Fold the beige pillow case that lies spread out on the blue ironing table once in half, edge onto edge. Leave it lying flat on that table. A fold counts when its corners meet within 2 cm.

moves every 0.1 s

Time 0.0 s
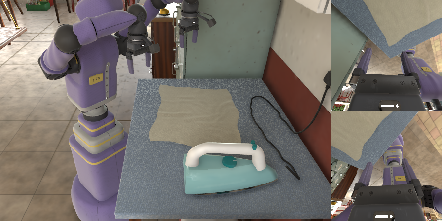C534 R475602467500600500429500429068e425565444 L521596512500600500429500429068e489561557

R498500500 L498499500
L498500500
Re502500500 Le502498498
Re502497499 Le503495499
R498500500e502495498 Le503493499
R498501500e502494498 Le503491500
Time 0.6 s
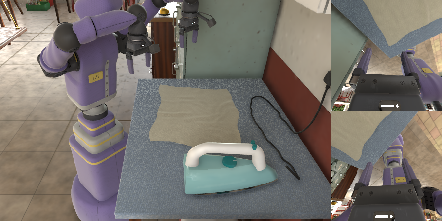C534 R475602467500600500429500430068e425564443 L521596512500600500429500429068e490559558

Re502493498 L499500500e504490500
Re502491498 Le504488500
Re502490498 Le504487500
Re502489498 Le504486500
Re502489498 Le504485500
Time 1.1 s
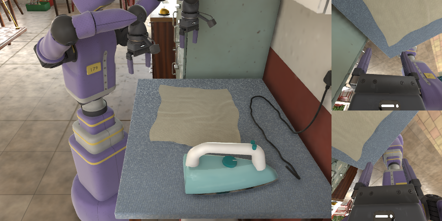C534 R475603467500600500429500429068e425558442 L521597512500600500429500429068e491552559

Re503489498 Le504485500
Re503489499 Le505485499
Re503489499 Le504485498
Re503490499 Le504486498
R498498500e503491500 Le504488498
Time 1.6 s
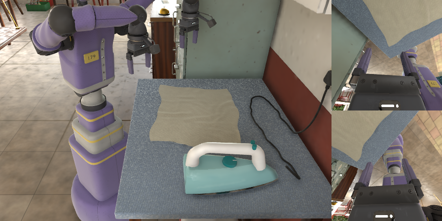C534 R475603467500600500429500429068e425551441 L521597512500600500429500429068e492544560

Re503492500 Le504489498
Re503494500 L498498501e503490497
Re503496500 Le503492497
L498498500
Re502498501 Le502497497
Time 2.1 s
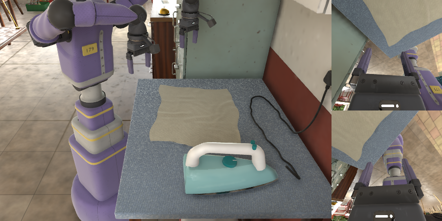C534 R475602467500600500429500429068e426547441 L521597512500600500429500429068e493539560

hold
hold
hold
R500507492500506500462 L491501504500503500462
R503518484500513500500 L482505508500507500500
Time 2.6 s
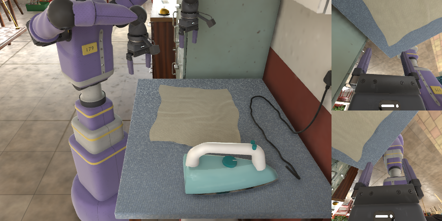C534 R475604466499600500426500432068e426547441 L520597512500600500428500431068e493539561

R505528475500519499500 L474511511500510500500
R506536468500523499500 L469517514500514500500
R507539466500525499500 L467523515500517500500
R507540465499526499500 L467528515500519500500
R507540466499526500500 L469535515500522500500
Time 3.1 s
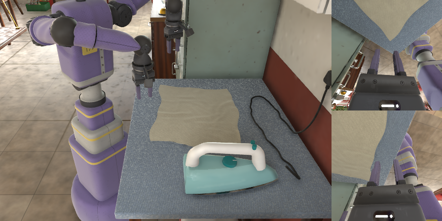C534 R479624449500600500405500469030e427559437 L505608519500600500412500453030e492548573

R507538468499525499500 L471541513501524500500e504519508
R506534472499521499500 L476545511501525500500
R504528476499518499500 L480547509500525500500
R503522481499514499500 L485547507500523500500
R502517486499510499500 L489544505500520500500
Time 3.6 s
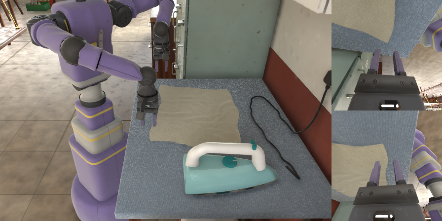C534 R483641435500600500400500507030e431573438 L493634524500600500400500498030e495562575

R501510492500507499500 L493532504500514500500
R499505496500504499500 L496520504500509499500e488546511
R498502498 L498509503e494520503
L499502501e498508500
L499499500500500500500e499505500
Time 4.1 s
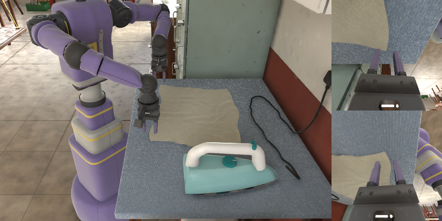C534 R484645432500600500401500514030e432576439 L491645525500600500401500514030e492582579

Le500502500
hold
hold
hold
hold
R497499501 L498498502
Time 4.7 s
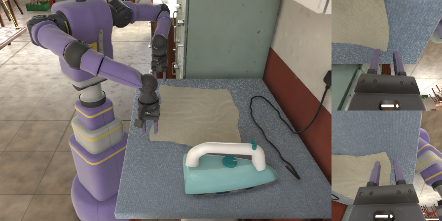C534 R484645432500600500401500514030e432576439 L491645525500600500401500514030e492581579

R496498501 L498498503
hold
hold
R500504501 L502503502
R502510501500500501500 L504509502
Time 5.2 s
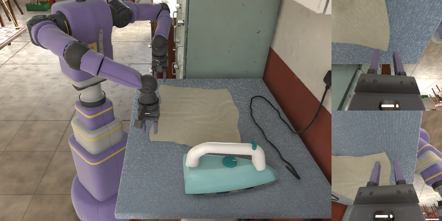C534 R484646432500600500401500514030e432576439 L492646525500600500401500514030e493580579

R502513500 L504513501501500500500
R500514500 L502514501
R499511501 L500511501
R498507501 L499506501
R498503500 L499503501
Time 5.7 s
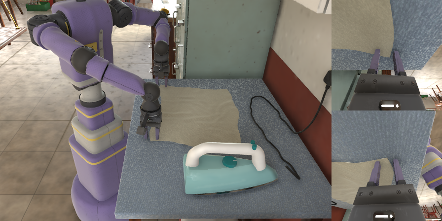C534 R485652432500600500401500514030e434582443 L493652526500600500401500514030e490589579

hold
hold
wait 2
R497502501500501500470 L499501501500500500470
hold
R497501500
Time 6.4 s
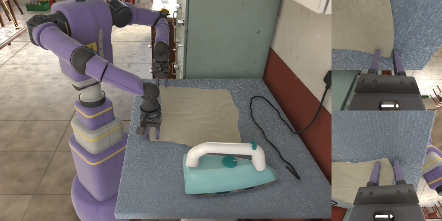C534 R485652432501600500401501514026e434582443 L494652526501600500401501514022e490589579

hold
L496501501
hold
hold
R496501501
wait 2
R495490501500500499500 L497490501501500504500
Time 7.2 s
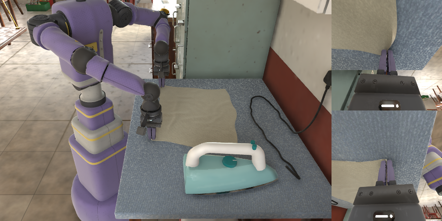C534 R486652432500600500401500514002e434582443 L494652525501600500401501514002e490589579

R494476501499500497500 L496476501501500508500
R493461501499500495500 L494462502501500510500
R491451502500500494500 L492452502502501512500e514436492
R489447502500500494500 L491448502502500512500e506434489
R489447502500500495500 L490447503501499510500e494448496
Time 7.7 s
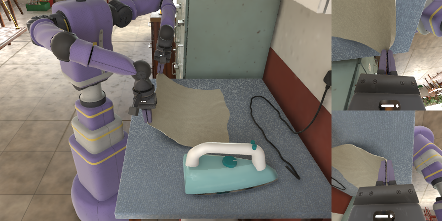C534 R483631432510599498402510514002e424565433 L491631525482598503403482514002e495563576

R489447502500500496500 L488447504501500509500
R488448503499500497500 L488448504501500508500
R487450503500500497500 L487451504501500506500
R487454502500500498500 L487455503500500505500
R489466501 L489466502500500504500
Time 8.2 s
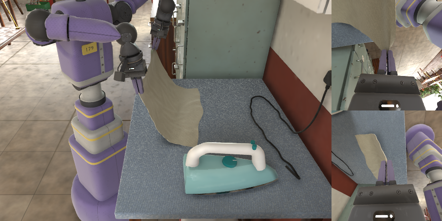C534 R477604433516599497402517514002e413551431 L485604527471596504405471513002e487548579

R493480501500500500500 L492480502
R496497501 L496496501
R498512500 L498511501
R499527500e504510498 L499525501
R500538500500500499500e506515497 L501534501500500498500e510509495
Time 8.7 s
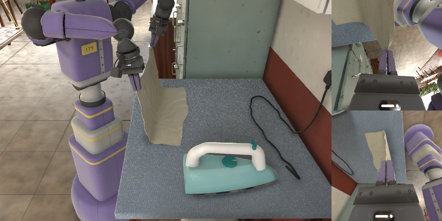C534 R476606433516599497402516514002e412551431 L484605527469595504406468513002e487549579

R503543500500500498500e509519497 L504539500500500496500
R505544500500500497500 L506540499499500495500
R510541499499500496500 L511539499498500491500
R515536498499500495500 L517536499498500488500
R518527497499500494500 L520527498498500486500
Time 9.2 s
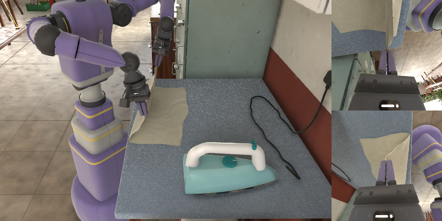C534 R481629433521598497403521514002e418563430 L490627526480598503403480514002e494558576

R519517497499500494500 L521518497498500485500
R514509498499500495500 L516510498498500488500
R508504499499500496500 L510504500499500492500
R503500499 L504500501
R500499500 L501499501
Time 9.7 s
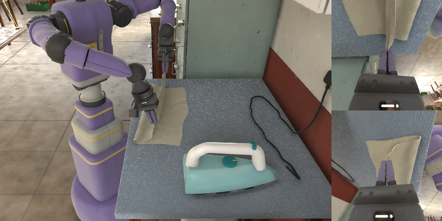C534 R488634431528596496405528514002e422568432 L498633525497600501401497514002e495563576

hold
hold
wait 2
L497499502
hold
hold
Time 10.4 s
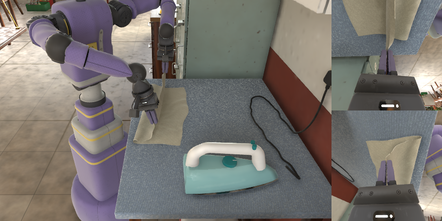C534 R488634431528596496405528514002e422568432 L498633525497600501401497514002e495563576

hold
R503506499500499498500 L505505500499499496500
R509513498500499496500 L512512498499499492500
R515519497499498494500 L519518497499498489500e494558509
R519522496499498493500 L524522498498497487500e488563507
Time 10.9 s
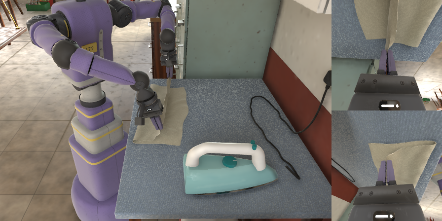C534 R494641430534594496407534511002e425573434 L505640523509600499401509512002e494576578

R519520496499498493500 L524522498498498486500
R516516496499498493500 L520519497499498487500
R511511497499499494500 L514513497499498490500
R506506499 L508508499499499494500
R501502500499500498500 L503503500500500497500
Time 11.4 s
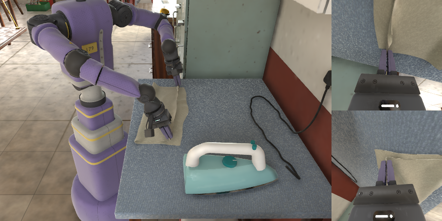C534 R502648429542591496410542509002e430583439 L514648522525597497404526509002e490591578

hold
hold
R498498501
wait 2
L499499501
L500499500
hold
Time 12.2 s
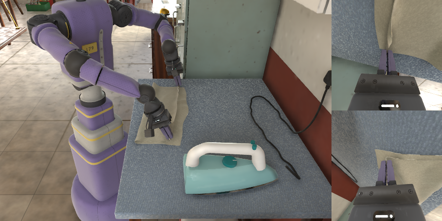C534 R502648428542591496410542509002e430583439 L514648522526597498404526509002e490592577

hold
hold
R501499501 L502499501
R504499500 L504499500
L503499500
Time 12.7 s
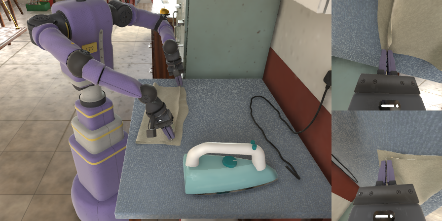C534 R503649428542591496410542509002e432584441 L516648521526597498404526509002e490593577

R499499501
hold
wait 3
R497499501500500500522 L498499501500500500522
hold
hold
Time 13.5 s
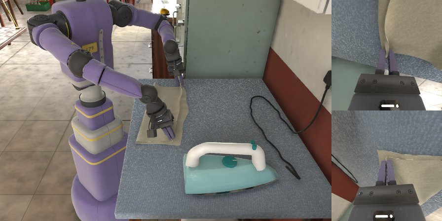C534 R504649428542591496410542509002e432584441 L516648522526597498404526509015e491593577

hold
hold
hold
R496494501 L498494501
R494486501 L497486501
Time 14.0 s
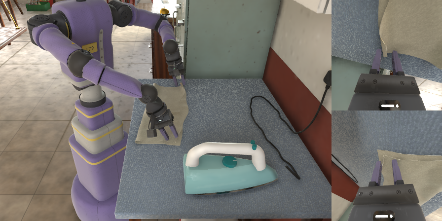C534 R503648428542591496410542509024e432583440 L516647522526597498404526509024e491592577

R492476501 L495476501
R490466502 L493467501
R488462502 L490463502
R488462502 L488463502e501485505
R490468502 L488469503e497502504
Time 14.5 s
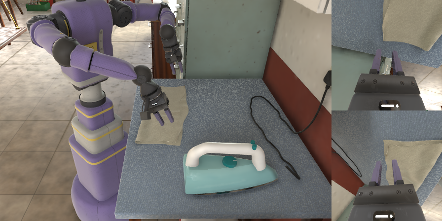C534 R499631429542591495410543509024e425570433 L512630521526596498404526509024e493580578

R492479501 L491480504e498503502
R494488501 L494489503e500499501
Le501498499
hold
hold
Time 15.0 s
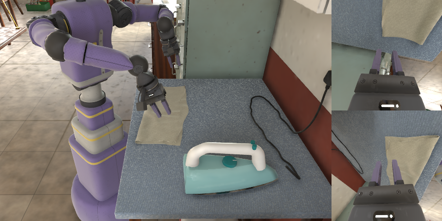C534 R497625429542591496410542509024e422566432 L510625522526597498404526509024e492582579

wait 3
L498499502
hold
L498499502
hold
hold
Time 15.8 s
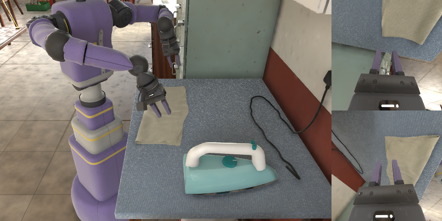C534 R497625429542591496410542509024e422566432 L509625522526597498404526509024e492583579

R502509501500500496476
R505521502500500493500
R506532503499499491500
R507540503499499490500
R505540502499500492500
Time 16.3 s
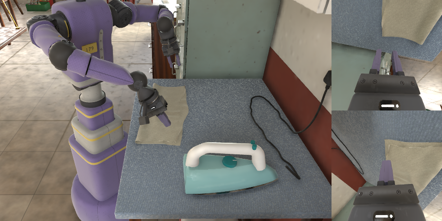C534 R501638430553585496416553508000e424575433 L509625522526597498404526509024e492583579

R502534502499500495500e508522509
R500524502500500497500
R498514501500500498500
R497506501
hold
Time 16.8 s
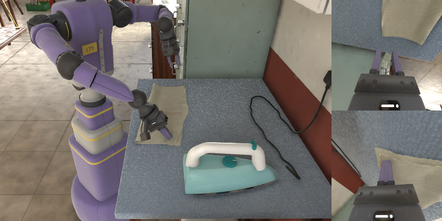C534 R502650430557582495418557508000e426583435 L509625522526597498404526509024e492582579

hold
R498499501
hold
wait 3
R498500501
hold
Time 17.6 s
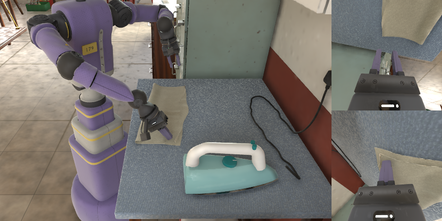C534 R502650430557582495418557508000e426583435 L509625522526597498404526509024e492582579

R500499501
R502499500
R504500499
R505500499
R505499499
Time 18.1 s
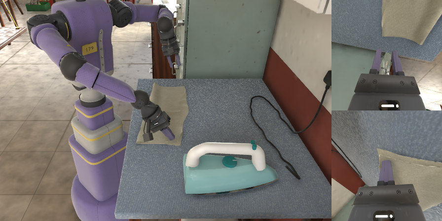C534 R504650429557582495418557508000e428585437 L509625522526597498404526509024e492582579

R504500500
R502500500
hold
hold
hold
hold
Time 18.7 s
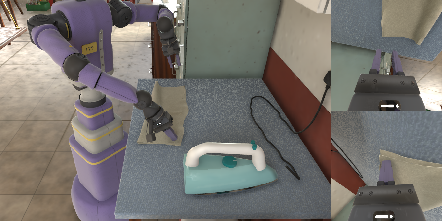C534 R506650429557582495418557508000e429586439 L509625522526597498404526509024e492582579

L500509498499500499476
L502521495e505497495
L503532494500500500500e502519491
L503540493
L501541493
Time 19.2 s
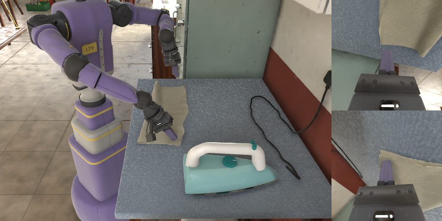C534 R506650429557582495418557508000e429586439 L511638519526597497404526509000e492589576

L500536496
R498500501 L499525498
L498514499
L498506500
hold
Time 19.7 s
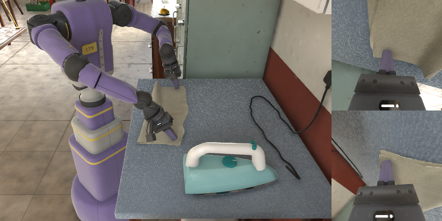C534 R506650429557582495418557508000e429586439 L512651518526596497404526509000e490598574

hold
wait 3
L499499499
hold
hold
L499500500
